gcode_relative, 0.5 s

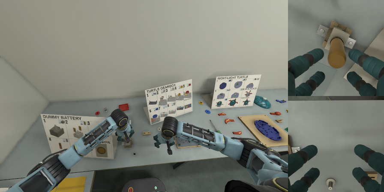R 333 -141 109, 0 0 -100, -1 100 0, 48, tips 19 -32 130, 19 32 131, -19 32 131, -19 -32 131. L 400 94 103, 0 -1 -100, -41 91 0, 32, tips 18 24 131, 19 -24 131, -19 -24 131, -19 24 131. Base. Camera 134 -7 743, 70 -5 -72, -8 -100 0

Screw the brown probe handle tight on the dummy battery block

T1 G91 G1 X0.0 Y0.0 Z0.0 A0.0 B0.0 C0.0 S48.8
T2 G91 G1 X-16.3 Y7.7 Z-0.1 A0.3 B0.1 C61.0 S32.3
